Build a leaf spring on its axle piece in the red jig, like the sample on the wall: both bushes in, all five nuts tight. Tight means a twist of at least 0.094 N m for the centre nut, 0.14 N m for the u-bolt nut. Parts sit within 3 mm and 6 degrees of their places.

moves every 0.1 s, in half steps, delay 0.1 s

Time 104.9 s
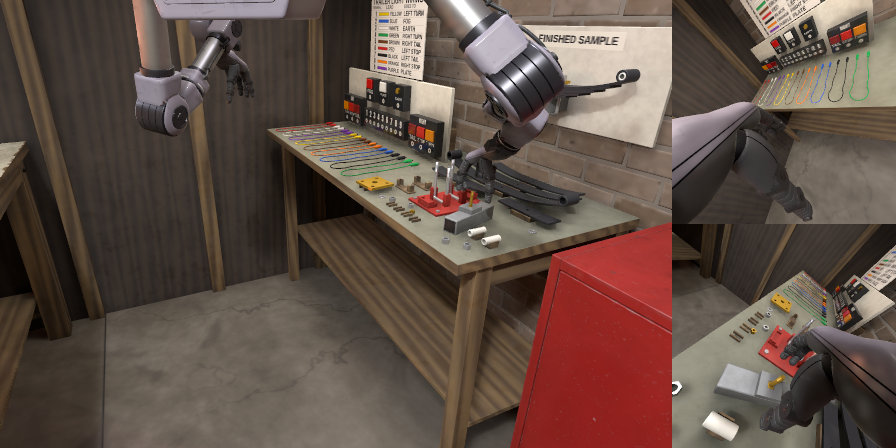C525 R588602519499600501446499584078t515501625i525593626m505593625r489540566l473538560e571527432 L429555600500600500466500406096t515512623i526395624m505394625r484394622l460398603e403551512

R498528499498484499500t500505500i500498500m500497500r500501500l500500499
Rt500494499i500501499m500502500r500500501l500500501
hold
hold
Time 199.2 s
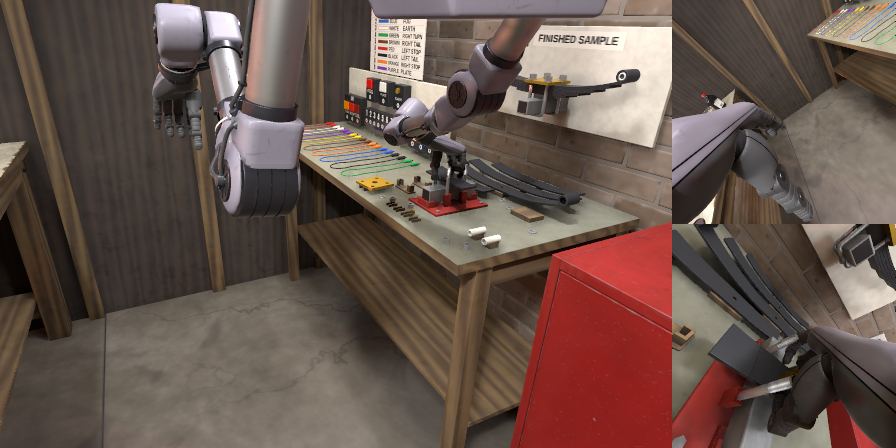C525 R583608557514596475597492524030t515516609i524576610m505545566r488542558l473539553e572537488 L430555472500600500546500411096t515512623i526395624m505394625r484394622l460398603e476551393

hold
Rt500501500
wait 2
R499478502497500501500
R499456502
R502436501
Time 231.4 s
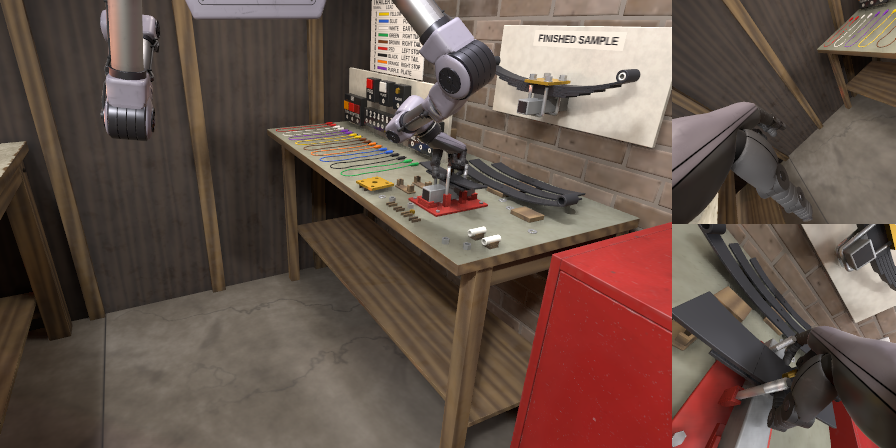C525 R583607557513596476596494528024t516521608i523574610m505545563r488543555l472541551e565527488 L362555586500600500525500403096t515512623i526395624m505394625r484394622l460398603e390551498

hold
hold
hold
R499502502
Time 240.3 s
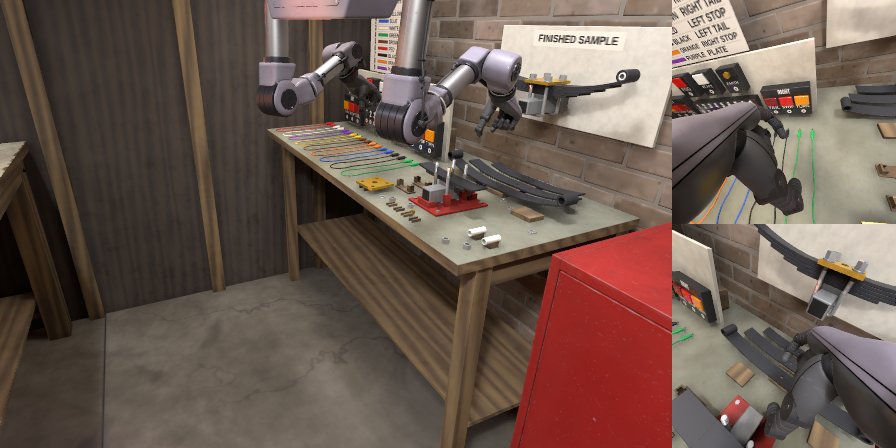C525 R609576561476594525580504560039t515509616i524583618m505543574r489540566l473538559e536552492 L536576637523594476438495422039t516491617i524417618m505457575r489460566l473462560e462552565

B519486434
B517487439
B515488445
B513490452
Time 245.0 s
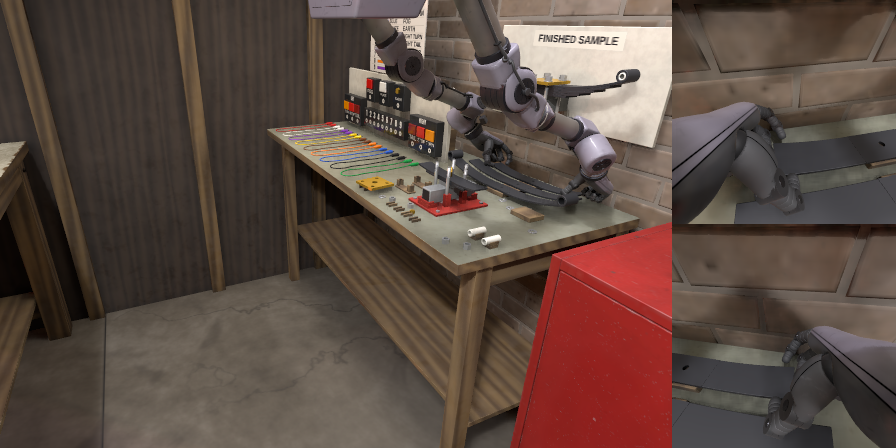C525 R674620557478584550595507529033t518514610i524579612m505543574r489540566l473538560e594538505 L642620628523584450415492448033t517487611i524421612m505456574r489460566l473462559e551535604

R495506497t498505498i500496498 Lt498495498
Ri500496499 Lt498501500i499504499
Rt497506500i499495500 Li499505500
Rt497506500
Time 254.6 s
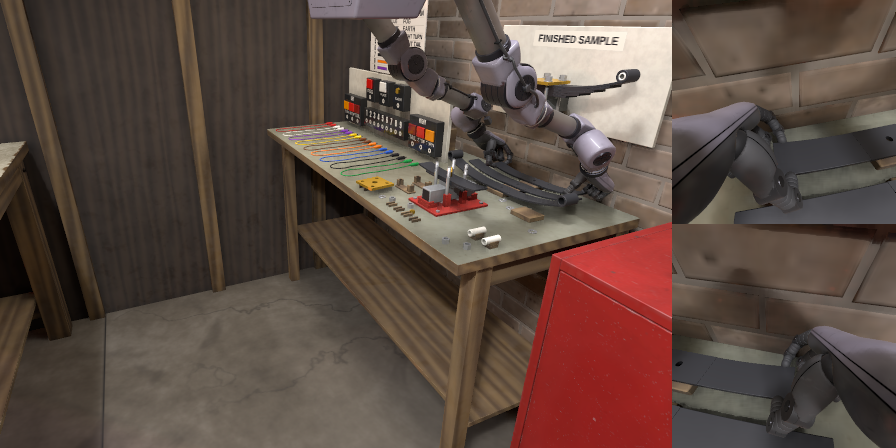C525 R675620558480588544595507529026t515516611i523569610m505544565r488541557l473538553e594537507 L643620628520588456416493447026t516485611i523432609m505456565r488459558l473462553e552535602

R501482498 L499482502
R504488500m500501499r500501499l500501499 L502488501
R503494499 Lm500499499r500499499l500499499
hold
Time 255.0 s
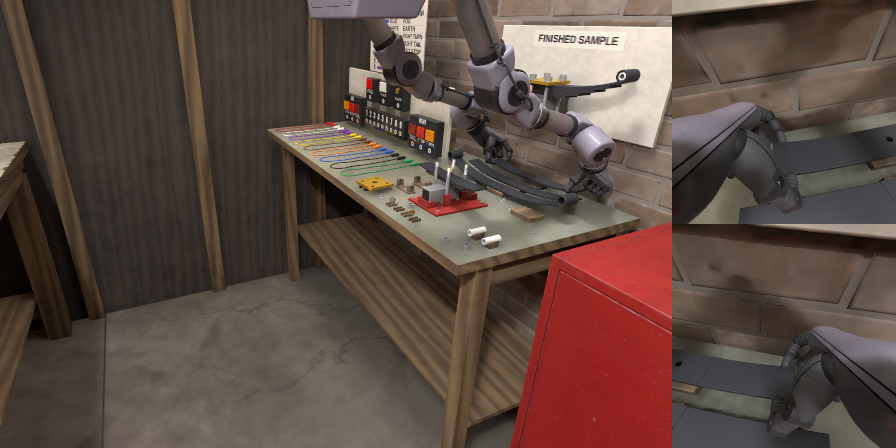C525 R675618558480588544596507529026t515516611i523569610m505544563r488542556l472539551e592539507 L642618628520588457416493447026t516485611i523432609m505456563r488458556l473461552e550537600

R501496498
hold
hold
hold
R503470499 L503470502
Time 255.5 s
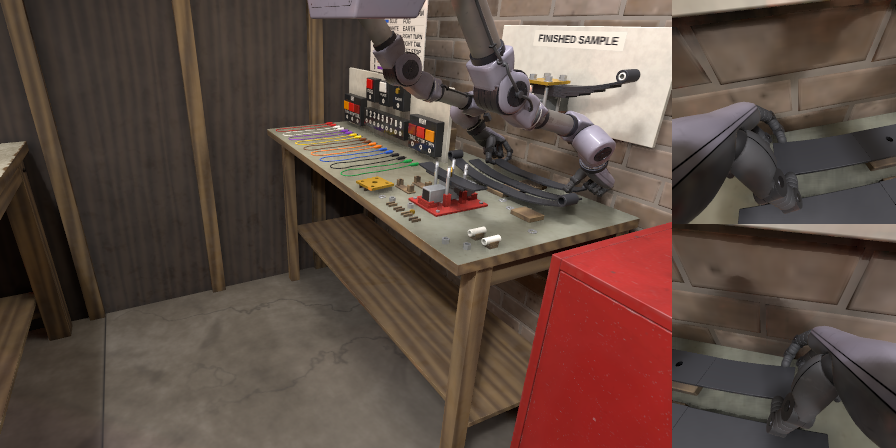C525 R675617558480588544596507529026t515516611i523569610m505545563r488542556l472540551e591539506 L642617628520588457416493447026t516485611i523432609m505455562r488457555l472461551e550537600

R498440496 L500442500
R477420488 L479422489501502498500
R448424477501500498500 L448424477
R413448462 L410448462
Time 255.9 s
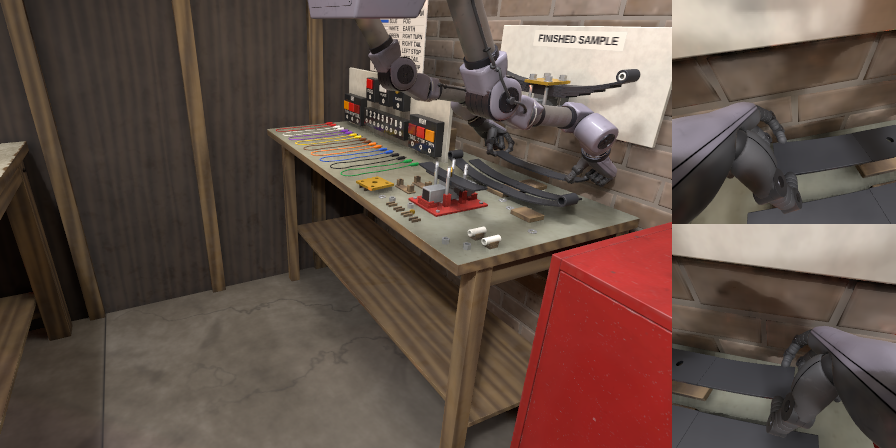C525 R673608557481588544596506529026t515516611i523569610m505545563r488542556l472540551e585543504 L642608628521588457415494447026t515485611i523431609m505455562r488457555l472461551e544541596

R389476451502498501500 L388482453
R376492446 L373498443
R373496446 L375498440
R380498450t504522493r500501500l500501500 L384494444
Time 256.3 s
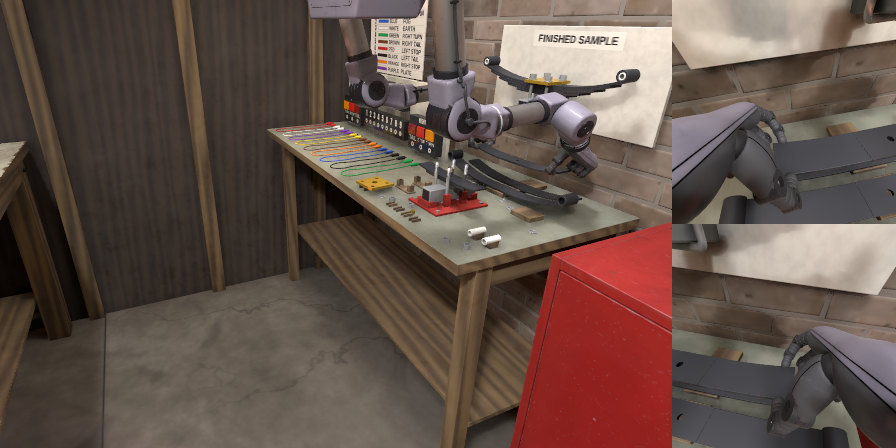C525 R649601546482588544596506528026t515516611i523569610m505545563r488542556l472540551e554552493 L617602617521588458416494447026t515485611i523431609m505455562r488457555l472461551e516551579

R388500453 L393496449
R415502463 L418498461
R443502474 L447498471
R471498486 L475496484t504478494l500499500
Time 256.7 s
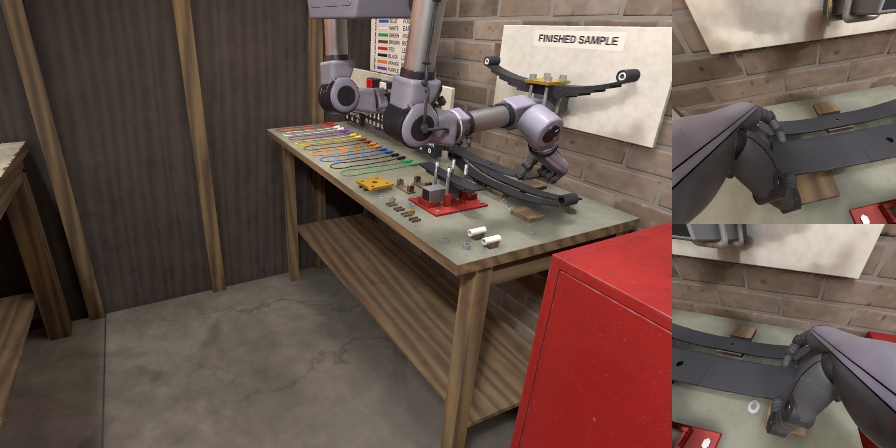C525 R629601538482588545596506529026t515515611i523569610m505545563r488543556l472540551e536551486 L597601608521588457416494447026t515485611i523431609m505455562r488457555l472461551e500551569

hold
hold
hold
hold
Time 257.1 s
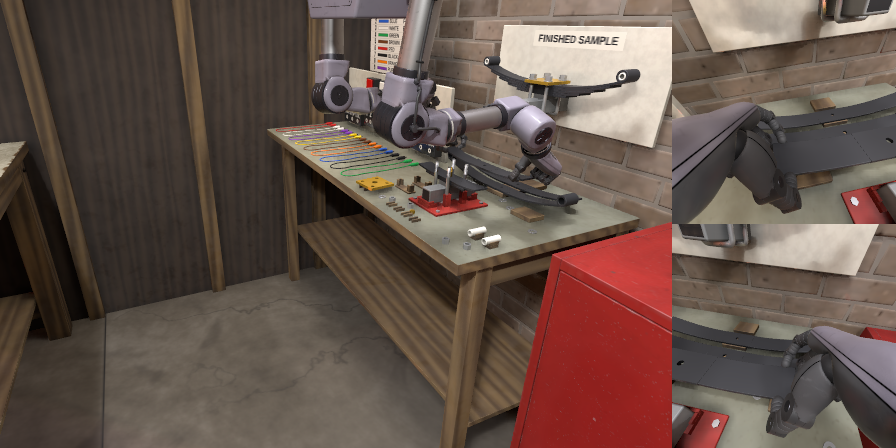C525 R626601536481587545596506529026t515515611i523569610m505545563r488543556l472540551e534551485 L595601607521588457415494447026t515485611i523431609m505455562r488457555l472460551e498551569

B500499496
L501498498 B500497491
B500497490
hold
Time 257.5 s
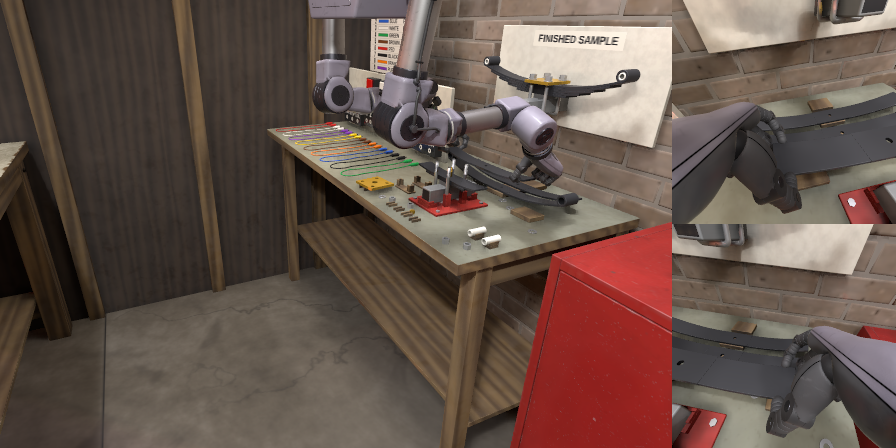C525 R627601533482587545596506527026t515515611i523569610m505545563r488543556l472540551e534551484 L597601605520588456414494449026t515485611i523431609m505455562r488457555l472460551e500551568

hold
hold
hold
hold
R483478497 L480478494
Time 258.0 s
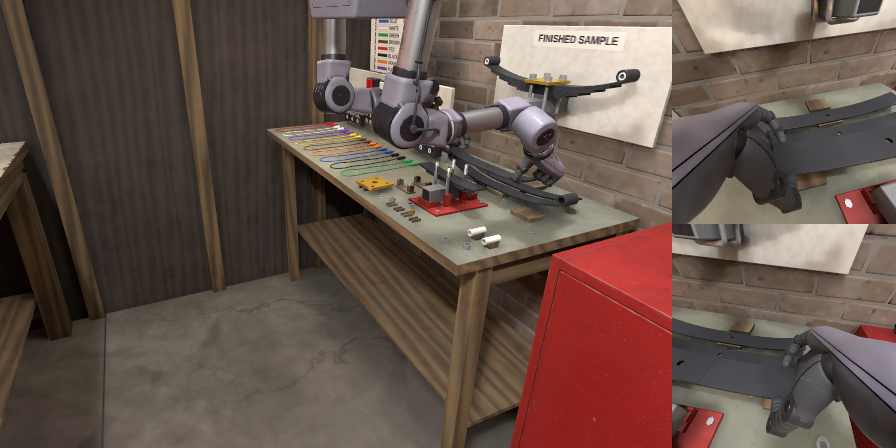C525 R627601533482587545596506527026t515515611i523569610m505545563r488543556l472540551e534551484 L597601605520588456414494449026t515485611i523431609m505455562r488457555l472460551e500551568

R463458491 L457456489t505477494i498520489
R432444483500498500500 L426442479500498500500
R413440476500496500500 L412440471
R399460465 L431460475
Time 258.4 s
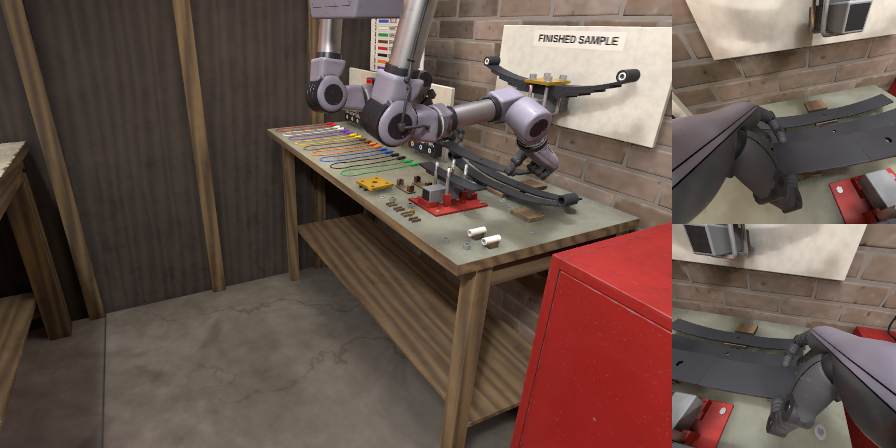C525 R620594532482587545596506527026t515516610i523569610m505545563r488543556l472541551e526549484 L589594603520588457414494449026t516485611i523431610m505455562r488457555l472460551e493549564

R413490466501498503500 L472486487
R449502480
R483500494
L505498503500498500500
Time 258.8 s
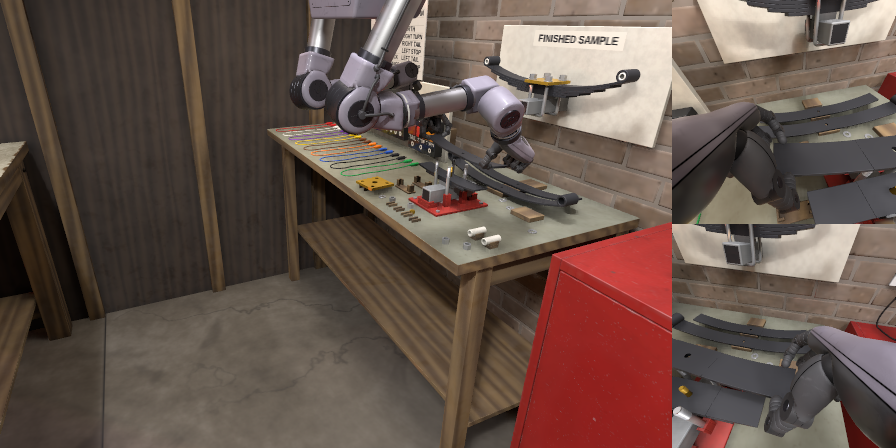C525 R603589525482587545596506527027t518515611i523569610m505545563r488543556l472541551e509542482 L580589599520588456414494449026t513484611i523431610m505455562r488457555l472460551e485546559

hold
hold
R513500506 L508500503t508478494i498521487
R525500513 L511500505
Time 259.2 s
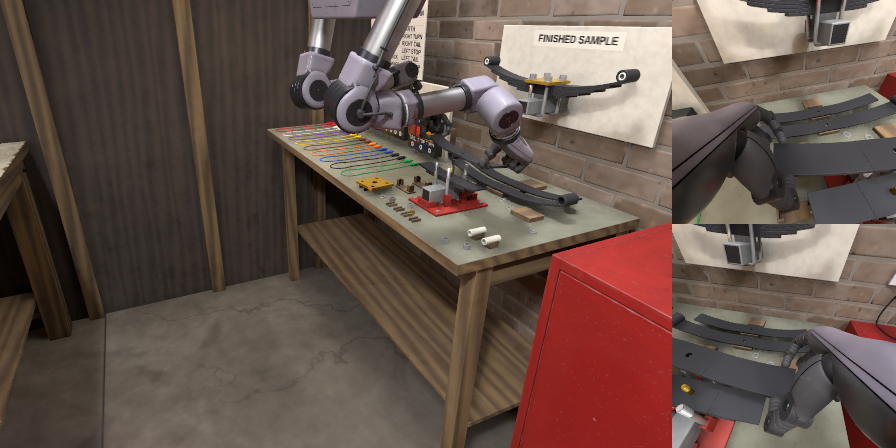C525 R603589525481587545596506527027t518515611i523569610m505545563r488543556l472541551e509542482 L580588599520588456414494449026t513484611i523431610m505455562r488457555l472460551e485546559

R532500517 L516500508
R532500517 L516502508
R528500515 L515504507
R528498515 L513504506
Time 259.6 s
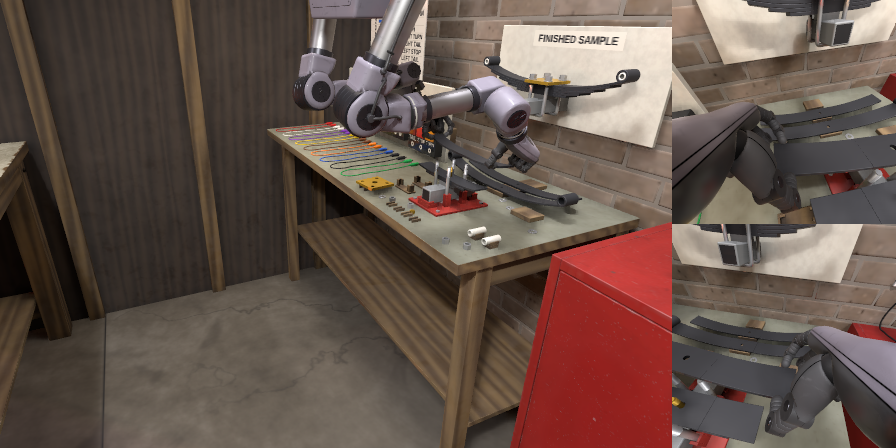C525 R609590528481587545596506528026t516516610i523569610m505545563r488543556l472541551e516546484 L582589601520588457415494448026t515484611i523431610m505455562r488457555l472460551e487547561

R528498515 L511502505
R526498514 L512500503
R518498509t504521495i499479487 L509500501
hold
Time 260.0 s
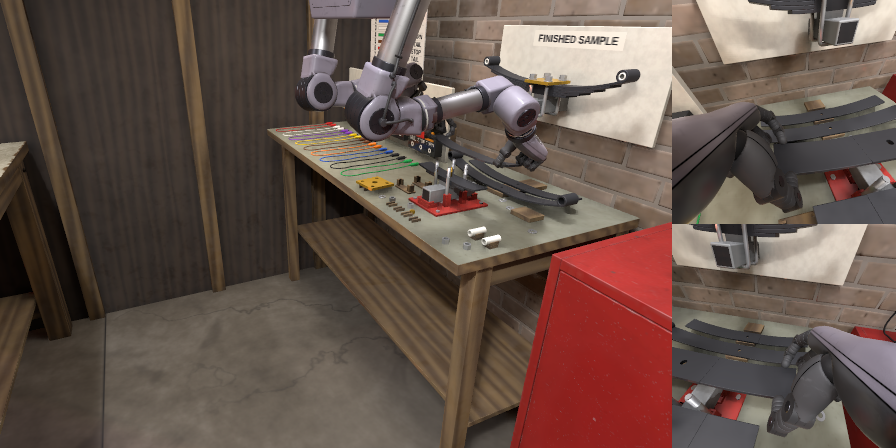C525 R614590531481587545596506528026t515517610i523569610m505545563r488543556l472541551e521547485 L584589602520588457415494448026t516484611i523431610m505455562r488457555l472460551e488548562

hold
hold
B499500500
B490500500
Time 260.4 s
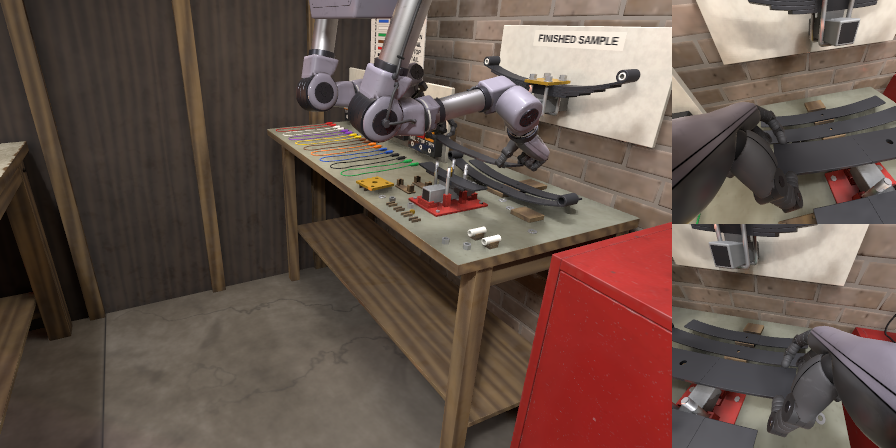C525 R614590531481587545596507529026t515516610i523569610m505545563r488543556l472541551e521548485 L584589602520588457415494448026t516484611i523431610m505455562r488457555l472460551e488548562

B475500500
B462500500
B456500500
B462500500
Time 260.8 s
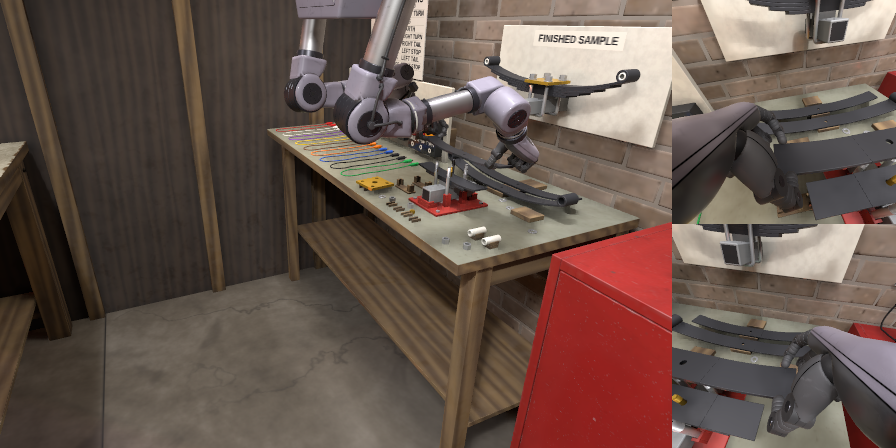C525 R604590526480587545596507529026t515516610i523569610m505545563r488543556l472541551e514548482 L574590597520588457415494448026t516484611i523431610m505455562r488457555l472460551e481548559

B477500500
hold
hold
hold
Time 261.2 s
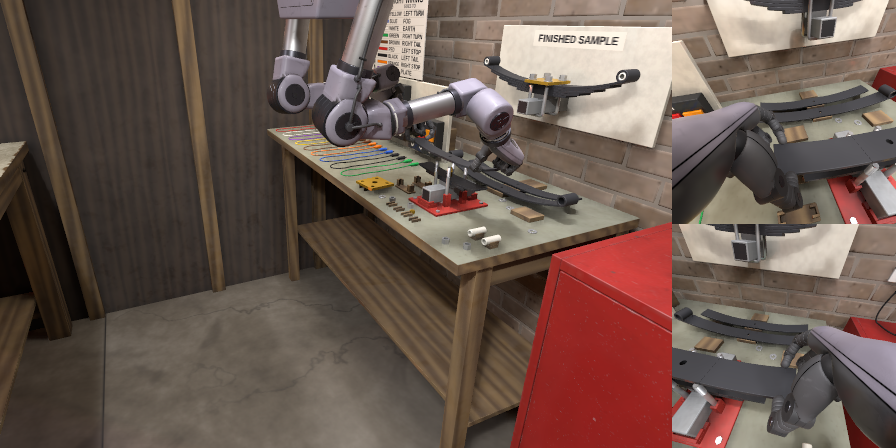C525 R597590523481587545596506529026t515516610i523569610m505545563r488543556l472541551e504548477 L567589594521588457415494448026t516484611i523431610m505455562r488457555l472460551e471548554

hold
hold
R503500502501500498500 L503502499
R507504504503498492500 L503510499503498492500
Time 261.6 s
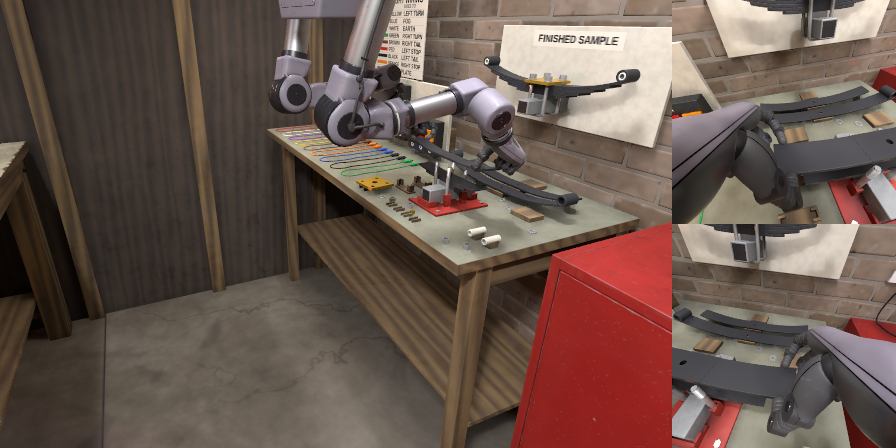C525 R597590523481587545596506529026t515516610i523569610m505545563r488543556l472541551e504548477 L567590594520588457415494448026t516484611i523431610m505455562r488457555l472460551e471548555

R510508506504498486500 L501518498504496486500
R508508505503498488500t505521495i498478486 L499516497502496489500
L503506499
L504500500501500498500
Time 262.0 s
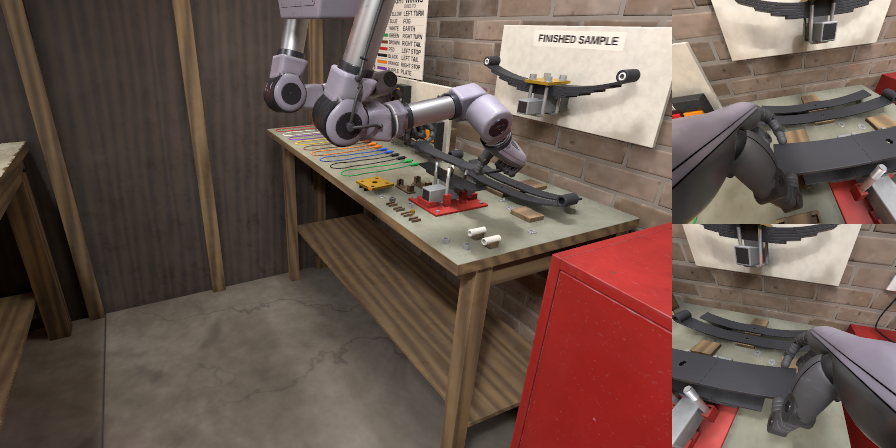C525 R599592524486588546595499530026t515516610i523569610m505545563r488543556l472541551e504547476 L567592594527587459416501446026t517484611i523431610m505455562r488457555l472460551e468547554

R502498504501500498500 Lt505478495i498521487
hold
hold
R502500501
L501500498
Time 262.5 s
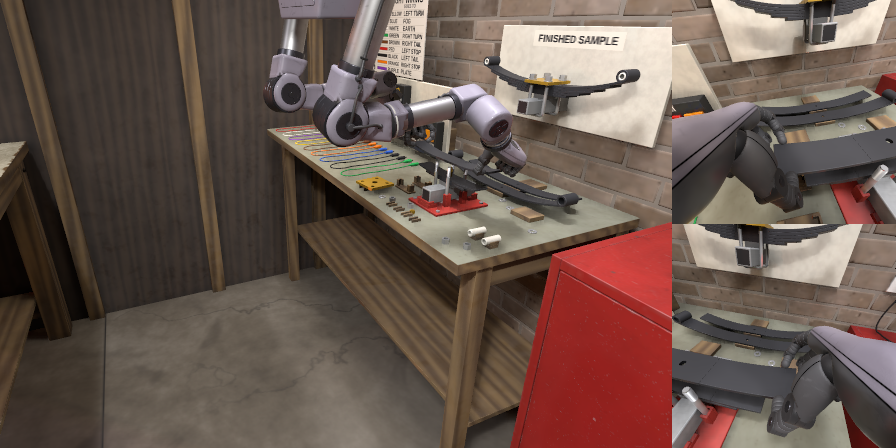C525 R599592524487588546595499530026t515516610i523569610m505545563r488543556l472541551e504547476 L567592594527587459416502447026t517484611i523431610m505455562r488457555l472460551e468547554

hold
Rt506521496
hold
R502502501 L503502499
R500506500 L501506498
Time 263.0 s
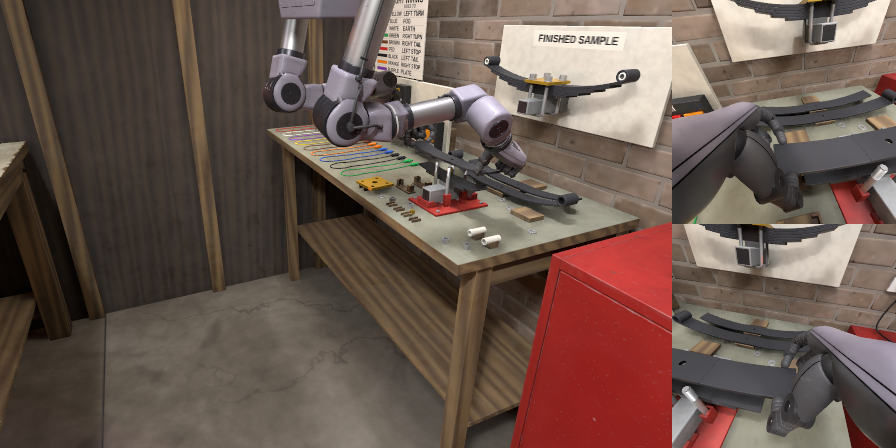C525 R599592524486588546595499531026t515516610i523569610m505545563r488543556l472541551e504547476 L567592594527587459415502447026t517484611i523431610m505455562r488457555l472460551e468547554

R500508500502502501500 L501510498
R500510500 L501512498
R500510500 L503512499
R500512500 L503512499
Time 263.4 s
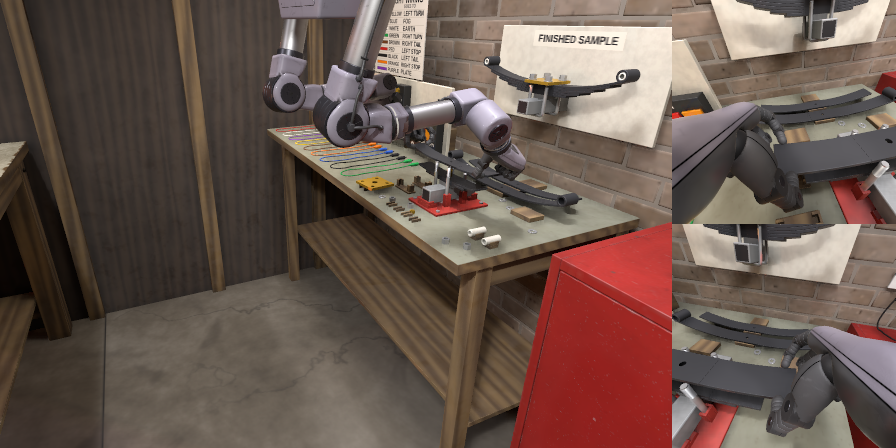C525 R599594524486587547595499530026t515516610i523569610m505545563r488543556l472541551e504547475 L567594594527587459415502447026t517484611i523431610m505455562r488457555l472460551e468547554

R502512501 L503512499
R501512503 L503512499
R501510503 L503510499
R499512502 L503510499
